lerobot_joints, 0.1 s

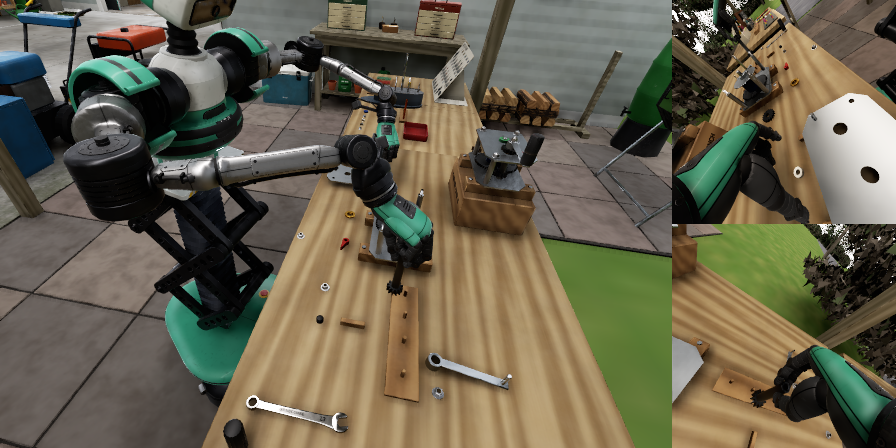R joints 101 47 -91 85 -111 64 -137, 640 -220 1023, 0 0 -100, 100 0 0, 7, tips 16 35 124, 24 57 125, 7 58 125, -10 43 56, -22 41 51. L joints 93 78 -101 95 123 -57 -67, 464 332 899, 0 0 -100, -34 94 0, 72, tips 15 12 123, 16 -105 124, 6 -44 74, -10 -40 66, -21 -39 60. Torso joints 262. Base. Camera 662 -687 1447, -24 74 -62, 93 35 5
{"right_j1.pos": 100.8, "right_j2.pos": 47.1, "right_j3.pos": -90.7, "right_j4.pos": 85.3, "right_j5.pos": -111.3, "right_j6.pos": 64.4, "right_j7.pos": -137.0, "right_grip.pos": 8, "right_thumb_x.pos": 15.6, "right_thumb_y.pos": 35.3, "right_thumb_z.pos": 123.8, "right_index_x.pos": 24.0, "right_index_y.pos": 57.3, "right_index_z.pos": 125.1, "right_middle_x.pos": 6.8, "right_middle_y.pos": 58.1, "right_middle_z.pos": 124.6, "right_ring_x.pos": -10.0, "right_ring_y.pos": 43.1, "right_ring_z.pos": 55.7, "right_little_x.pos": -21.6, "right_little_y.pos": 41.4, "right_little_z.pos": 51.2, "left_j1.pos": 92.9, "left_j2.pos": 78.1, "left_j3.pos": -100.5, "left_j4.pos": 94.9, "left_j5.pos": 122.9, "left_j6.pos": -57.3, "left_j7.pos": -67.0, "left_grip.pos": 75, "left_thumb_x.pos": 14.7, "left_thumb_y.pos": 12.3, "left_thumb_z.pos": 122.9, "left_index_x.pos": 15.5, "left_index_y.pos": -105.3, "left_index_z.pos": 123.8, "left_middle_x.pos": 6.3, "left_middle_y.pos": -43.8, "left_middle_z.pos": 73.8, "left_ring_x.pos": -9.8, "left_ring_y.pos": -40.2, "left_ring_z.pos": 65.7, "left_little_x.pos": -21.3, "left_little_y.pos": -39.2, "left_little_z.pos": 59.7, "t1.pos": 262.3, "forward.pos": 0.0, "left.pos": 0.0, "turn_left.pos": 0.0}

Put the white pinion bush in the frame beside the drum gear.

{"right_j1.pos": 100.8, "right_j2.pos": 47.1, "right_j3.pos": -90.7, "right_j4.pos": 85.3, "right_j5.pos": -111.2, "right_j6.pos": 64.4, "right_j7.pos": -137.0, "right_grip.pos": 0, "right_thumb_x.pos": 18.3, "right_thumb_y.pos": 47.5, "right_thumb_z.pos": 119.7, "right_index_x.pos": 22.3, "right_index_y.pos": 47.8, "right_index_z.pos": 121.5, "right_middle_x.pos": 6.6, "right_middle_y.pos": 54.7, "right_middle_z.pos": 123.0, "right_ring_x.pos": -10.3, "right_ring_y.pos": 42.6, "right_ring_z.pos": 55.8, "right_little_x.pos": -21.1, "right_little_y.pos": 41.1, "right_little_z.pos": 51.4, "left_j1.pos": 92.8, "left_j2.pos": 78.1, "left_j3.pos": -100.5, "left_j4.pos": 94.9, "left_j5.pos": 122.9, "left_j6.pos": -57.3, "left_j7.pos": -67.1, "left_grip.pos": 62, "left_thumb_x.pos": 14.7, "left_thumb_y.pos": 1.8, "left_thumb_z.pos": 124.8, "left_index_x.pos": 14.5, "left_index_y.pos": -95.3, "left_index_z.pos": 125.8, "left_middle_x.pos": 6.3, "left_middle_y.pos": -43.8, "left_middle_z.pos": 73.9, "left_ring_x.pos": -9.8, "left_ring_y.pos": -39.9, "left_ring_z.pos": 65.5, "left_little_x.pos": -21.0, "left_little_y.pos": -39.3, "left_little_z.pos": 59.1, "t1.pos": 262.3, "forward.pos": 0.1, "left.pos": 0.0, "turn_left.pos": 0.0}
